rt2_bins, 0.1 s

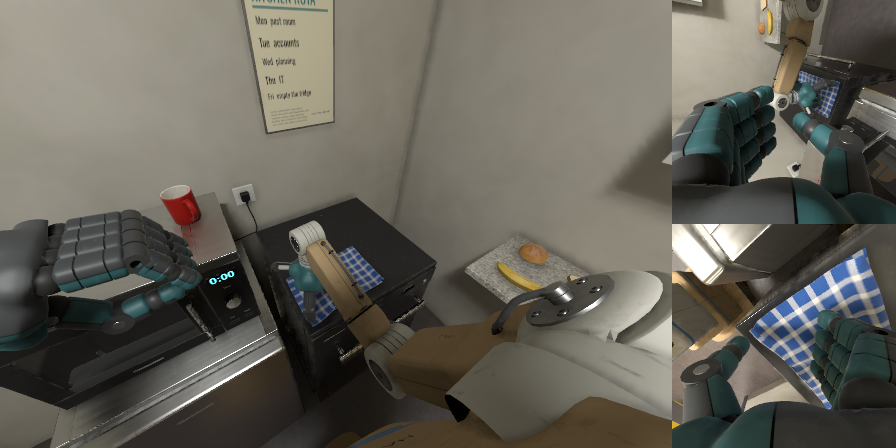R 499 -210 69, 0 -1 -100, 82 -57 1, 97, tips 0 -66 181, 43 57 184, 14 57 184, -14 57 184, -43 57 184. L 391 50 470, 8 -85 -51, -10 51 -86, 26, tips 0 27 180, 43 -24 183, 14 -24 183, -14 -24 183, -43 -24 183. Head -31 39. Camera 92 -44 735, 66 -41 -63, -52 -85 0

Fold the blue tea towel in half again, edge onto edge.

0 126 129 127 128 128 123 130 128 130 128 128 125 128 128 125 128 128 125 128 128 125 128 128 128 128 128 128 128 212 128 128 128 128 128 128 128 128 128 128 128 128 128 128 128 128 128
